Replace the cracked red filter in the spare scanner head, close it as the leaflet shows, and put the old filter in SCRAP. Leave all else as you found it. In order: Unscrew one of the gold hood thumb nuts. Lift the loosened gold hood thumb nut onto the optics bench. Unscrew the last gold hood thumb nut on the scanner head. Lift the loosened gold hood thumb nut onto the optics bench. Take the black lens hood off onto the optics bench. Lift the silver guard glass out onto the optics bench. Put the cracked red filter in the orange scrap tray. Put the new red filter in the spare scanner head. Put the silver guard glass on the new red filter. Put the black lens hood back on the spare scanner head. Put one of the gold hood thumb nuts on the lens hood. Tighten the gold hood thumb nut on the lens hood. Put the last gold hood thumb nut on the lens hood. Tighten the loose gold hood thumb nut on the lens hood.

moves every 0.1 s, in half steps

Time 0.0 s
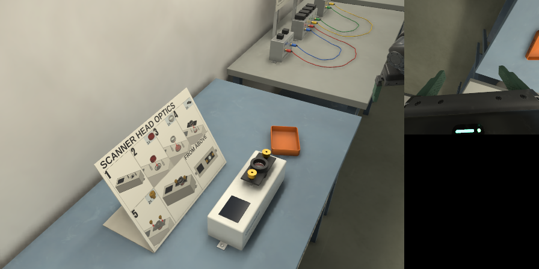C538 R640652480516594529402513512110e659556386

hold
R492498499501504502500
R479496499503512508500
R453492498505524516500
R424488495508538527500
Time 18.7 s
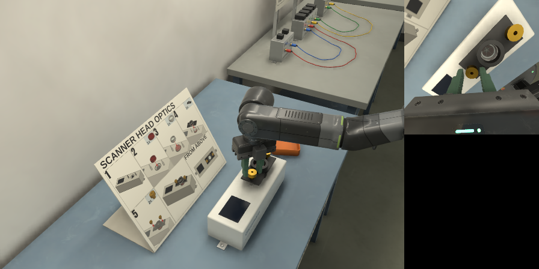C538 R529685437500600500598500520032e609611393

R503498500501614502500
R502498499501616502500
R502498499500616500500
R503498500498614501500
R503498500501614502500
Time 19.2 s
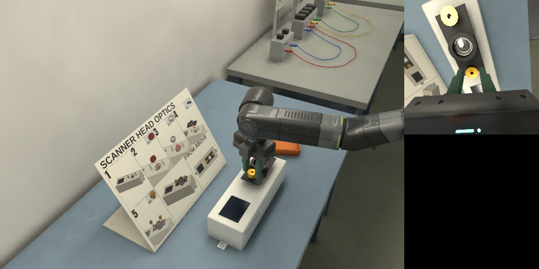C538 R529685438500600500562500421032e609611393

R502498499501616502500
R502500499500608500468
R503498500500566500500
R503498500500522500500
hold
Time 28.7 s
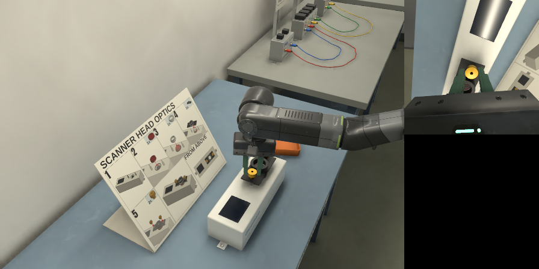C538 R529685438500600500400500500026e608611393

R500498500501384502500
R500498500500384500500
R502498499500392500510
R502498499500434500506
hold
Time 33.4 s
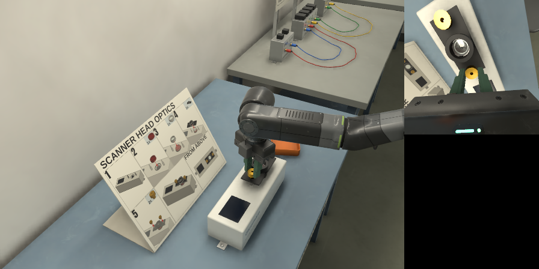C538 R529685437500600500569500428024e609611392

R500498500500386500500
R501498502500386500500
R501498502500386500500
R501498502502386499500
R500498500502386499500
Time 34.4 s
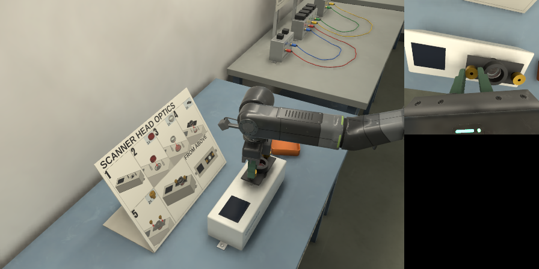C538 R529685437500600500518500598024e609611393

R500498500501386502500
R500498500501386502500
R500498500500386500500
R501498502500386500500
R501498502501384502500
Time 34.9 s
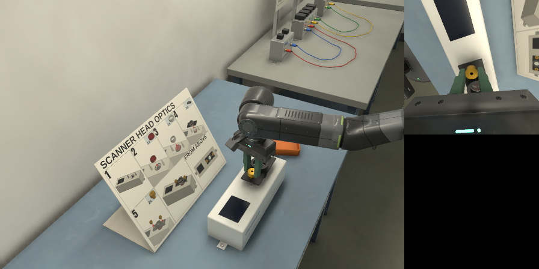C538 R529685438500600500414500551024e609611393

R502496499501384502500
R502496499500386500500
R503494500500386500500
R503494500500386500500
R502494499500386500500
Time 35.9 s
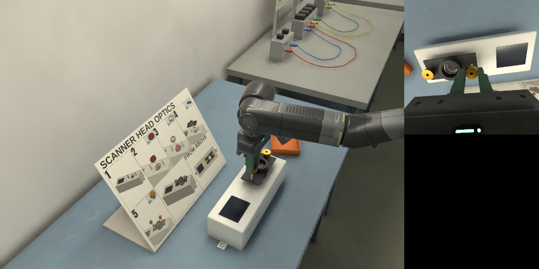C538 R529680438500600500443500418024e609611392

R502476499
R502484499
hold
R503496500
hold
hold
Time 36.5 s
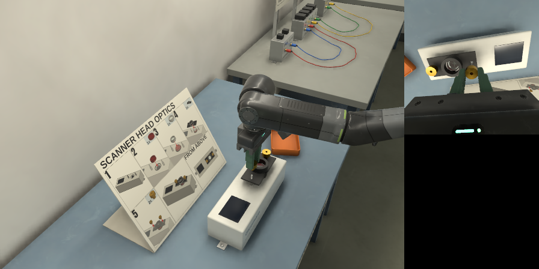C538 R529677438500600500443501418024e609610392

R506498491501510502500
R509498478501526502500
R512498463498544501500
R515498451498562501500
R520498437500580500500
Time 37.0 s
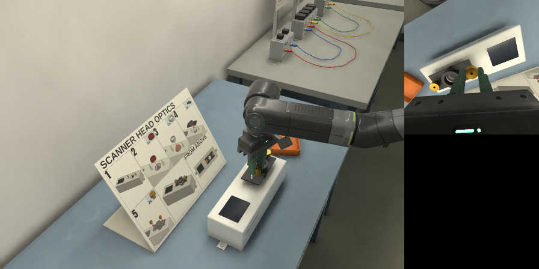C538 R531677430500600500419500441024e614607388

R524496426500592500500
R526498425500598500500
R526502428500600500500
R522512436497598500500
R519524446498594501500
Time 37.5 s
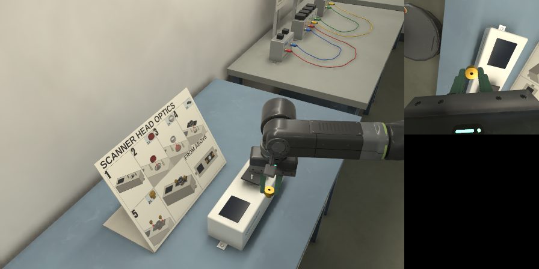C538 R537678411500600500404500529024e623601380

R516548455500580500500
R512570463500562500500
R507588480500550500500
R504594495498542501500
R503588500498532501500
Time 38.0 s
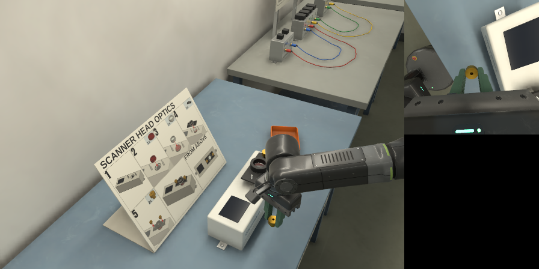C538 R540698403500600500436500577024e621602377

R503576500500522500500
R503554500
R502532499
R503518500
R503512500500502500500
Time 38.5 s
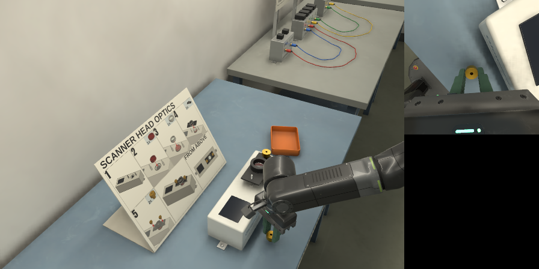C538 R540713403500600500444500583024e615605378

R501506502
R500500500500500500516
R502500499
hold
hold
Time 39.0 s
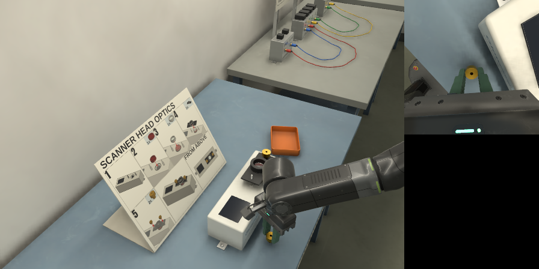C538 R540713403500600500445500583026e614606378

hold
hold
hold
hold
R503484500500512503500
R503466500500526503500
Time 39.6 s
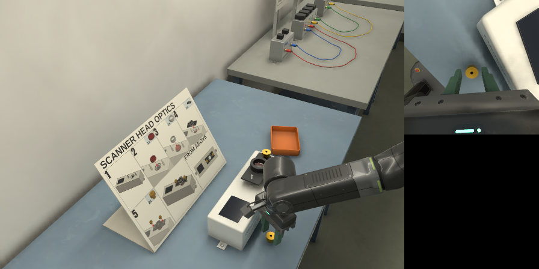C538 R540711403499600500450500587040e615605378

R503440500500544500500
R501422502500562500500
R503408500500576500500
R504402505500584500500
R503410518500588500500
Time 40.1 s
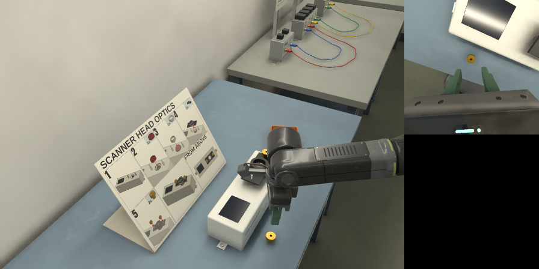C538 R540688404499600501515499599040e623601377

R505424536500590500500
R506448561497590500500
R505468579498590501500
R504486592500590500500
R507494598500586500500
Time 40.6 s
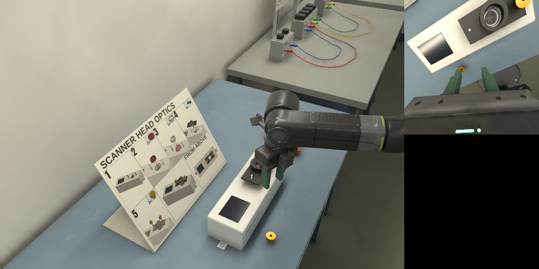C538 R541678424500600500585500552040e623601383

R507498602500584500500
R509500604500584500500
R509500601500584500500
R508498600501584502500
R506502588503576500500
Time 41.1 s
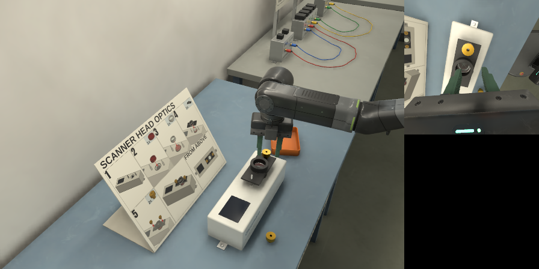C538 R542678452499600500597500475040e617607396

R506508574502564499500
R503520543500538500500
R504528515
R503524500
R502518499
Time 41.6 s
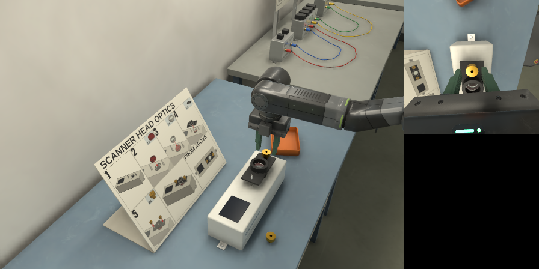C538 R542684460500600500588500453040e613611402

hold
R502502499500500500460
hold
hold
hold
hold
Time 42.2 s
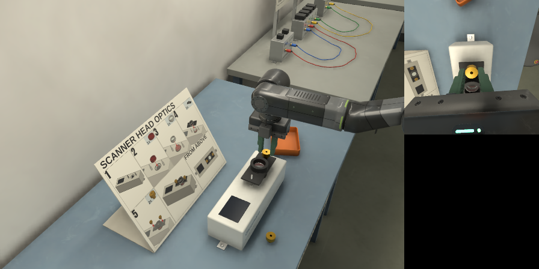C538 R543685460500600500588500453026e613611402

R498498501501500502500
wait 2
R498498501501452502500
R498498501501402502500
R500498500501384502500
R500498500501384502500
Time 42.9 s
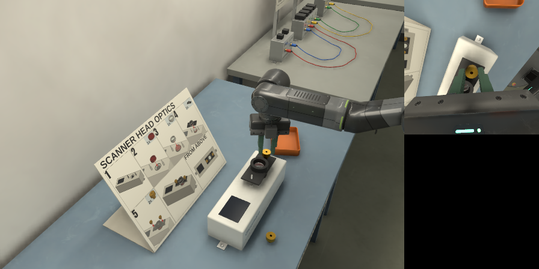C538 R543685460500600500600500509026e613611402

R500498500501384502500
R500498500500384500500
R500498500500384500500
R500498500501382502500
R500498500501382502500
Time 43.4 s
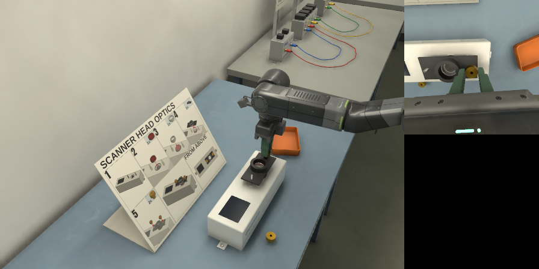C538 R542685460500600500536500593026e613611402

R500498500500384500500
R501498502500384500500
R501498502500384500500
R501498502501384502500
R500498503501382502500
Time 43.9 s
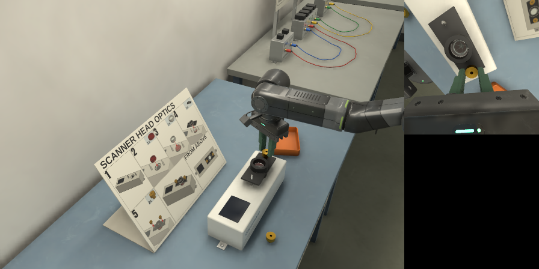C538 R543685460500600500433500574026e613611402

R500498503500382500500
R500498503500384500500
R500498503501384502500
R500498503501384502500
R500498503501384502500
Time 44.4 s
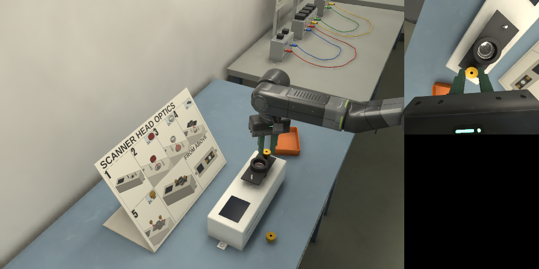C538 R543685460500600500404500473026e613611402

R500498503501392502510
R498498501501432502506
R498498501501476502500
hold
R503498500501508502500
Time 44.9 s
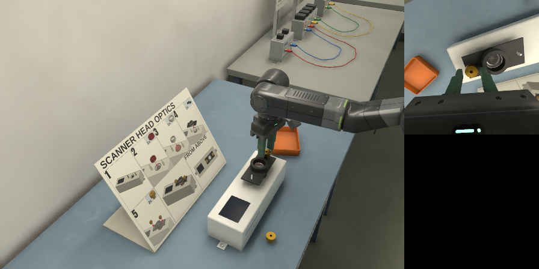C538 R542685460500600500430500429036e613611402

R503498500501548502500
R502498499500592500500
R503498498500612500500
R502500499500616500500
R502498499500616500500
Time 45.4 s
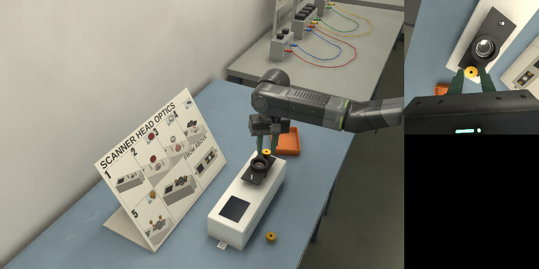C538 R542685460500600500400500502032e613611402

R502498499500614500500
R502498499501614502500
R502500499501616502500
R502500499498616501500
R503498500498614501500
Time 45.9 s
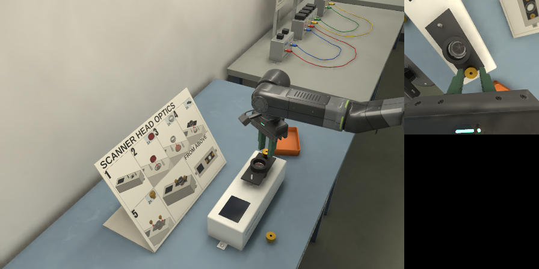C538 R542685460499600500457499590032e613611402

R503498500500614500500
R502498499500614500500
R502500499500614500500
R502500499498616501500
R502498499498616501500
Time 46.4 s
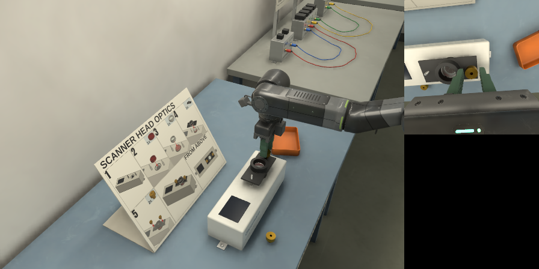C538 R542685460500600500561500579032e613611402

R502498499500614500500
R502498499500614500500
R502498499500616500500
R503498500500616500500
R502500499500614500500
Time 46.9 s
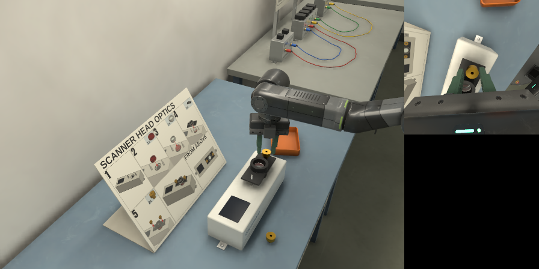C538 R542685460500600500598500481032e613611402

R502500499500614503500
R502498499501616502500
R503496500500616500500
R502498499500614500500
R502500499500614500500
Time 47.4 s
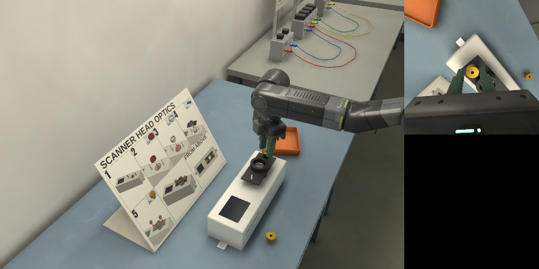C538 R542685460500600500527500404032e613611402

R502500499500608500468
R502498499501566502500
R502498499501522502500
hold
hold
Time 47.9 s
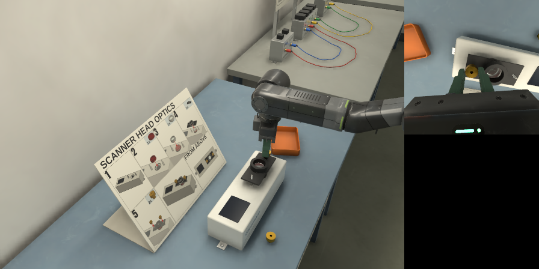C538 R542685460500600501476500403026e613611402

hold
hold
hold
R503498500500450500500
R503498500500402500500
R501498502500386500500
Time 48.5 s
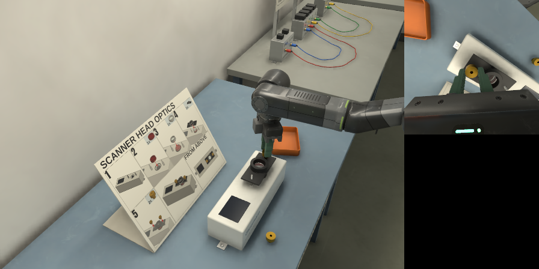C538 R542685460500600500523500403026e613611402

R501498502500384500500
R501498502500384500500
R501498502500384500500
R501498502500384500500
R500498503501384502500
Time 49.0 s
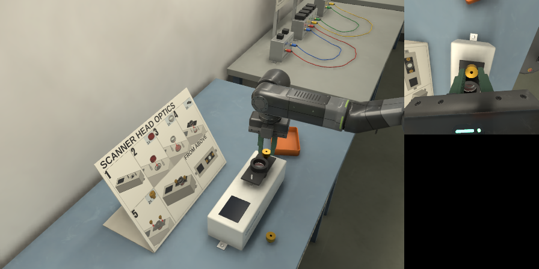C538 R543685459500600499597500477026e613611402

R500498503501384502500
R500498503503384500500
R500498503503384500500
R500498503501384502500
R498498504501384502500
